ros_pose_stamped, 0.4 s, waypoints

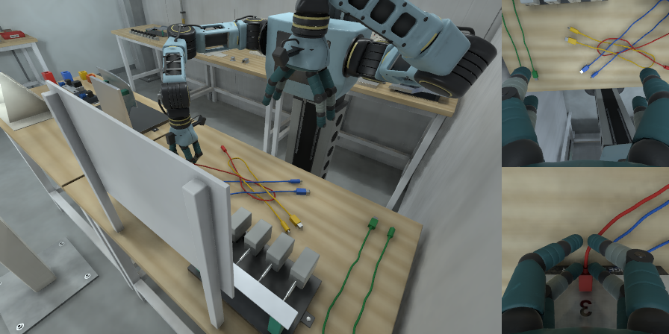R 529 -112 864, 0 0 -100, -8 100 0, 4, tips 19 -10 131, 19 10 131, -19 11 131, -19 -11 131. L 451 209 1134, 0 0 -100, 0 -100 0, 112, tips 19 66 131, 19 -66 131, -19 -66 131, -19 66 131. Base. Camera 871 444 1360, -59 -50 -64, -66 75 2
right_pose: {position: {x: 0.5289, y: -0.1119, z: 0.8636}, orientation: {x: -0.038, y: 0.999, z: 0.000, w: 0.000}}
right_gripper: {position: 0.0039}
right_thumb: {thumb_x: 0.0188, thumb_y: -0.0100, thumb_z: 0.1307}
right_index: {index_x: 0.0186, index_y: 0.0101, index_z: 0.1312}
right_middle: {middle_x: -0.0186, middle_y: 0.0108, middle_z: 0.1310}
right_ring: {ring_x: -0.0186, ring_y: -0.0106, ring_z: 0.1309}
left_pose: {position: {x: 0.4513, y: 0.2085, z: 1.1337}, orientation: {x: 1.000, y: 0.000, z: -0.001, w: 0.000}}
left_gripper: {position: 0.1117}
left_thumb: {thumb_x: 0.0186, thumb_y: 0.0661, thumb_z: 0.1310}
left_index: {index_x: 0.0186, index_y: -0.0661, index_z: 0.1310}
left_middle: {middle_x: -0.0186, middle_y: -0.0661, middle_z: 0.1310}
left_ring: {ring_x: -0.0186, ring_y: 0.0662, ring_z: 0.1310}
base: {forward: 0.0000, left: 0.0000, turn_left: 0.000}

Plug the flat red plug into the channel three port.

right_pose: {position: {x: 0.5373, y: -0.1109, z: 0.8636}, orientation: {x: -0.039, y: 0.999, z: 0.000, w: 0.001}}
right_gripper: {position: 0.0040}
right_thumb: {thumb_x: 0.0188, thumb_y: -0.0093, thumb_z: 0.1303}
right_index: {index_x: 0.0186, index_y: 0.0099, index_z: 0.1312}
right_middle: {middle_x: -0.0186, middle_y: 0.0098, middle_z: 0.1304}
right_ring: {ring_x: -0.0186, ring_y: -0.0100, ring_z: 0.1309}
left_pose: {position: {x: 0.4514, y: 0.2085, z: 1.1336}, orientation: {x: 1.000, y: 0.000, z: -0.001, w: 0.000}}
base: {forward: -0.0001, left: 0.0000, turn_left: 0.000}
